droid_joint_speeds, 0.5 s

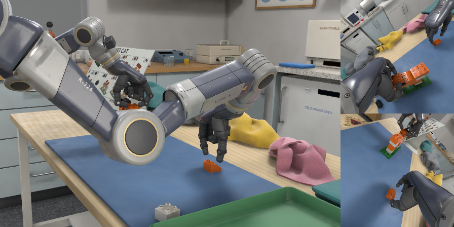R joints 11 53 -16 55 51 -100 -77, 577 -131 52, 0 0 -100, 3 100 0, 25, tips 15 19 125, 15 75 126, 7 43 75, -10 40 66, -21 39 59. L joints 46 59 -74 111 44 -84 48, 486 119 120, -5 -14 -99, -99 12 4, 16, tips 17 -25 107, 17 -67 108, 6 -45 64, -10 -42 57, -22 -41 52. Torso joints 537. Base. Camera 44 -829 338, 50 84 -22, 86 -51 2

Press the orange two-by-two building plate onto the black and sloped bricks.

[0.00, 0.00, 0.00, 0.00, 0.00, 0.00, 0.00, 0.74, 0.000, 0.000, 0.000, 0.000, 0.000, 0.000, 0.000, 0.000, 0.000, 0.000, 0.000, 0.000, 0.000, 0.000, 0.000, 0.06, -0.03, -0.02, 0.03, 0.00, 0.05, -0.05, 0.99, 0.000, 0.000, 0.000, 0.000, 0.000, 0.000, 0.000, 0.000, 0.000, 0.000, 0.000, 0.000, 0.000, 0.000, 0.000, 0.000, 0.000, 0.000, 0.000]
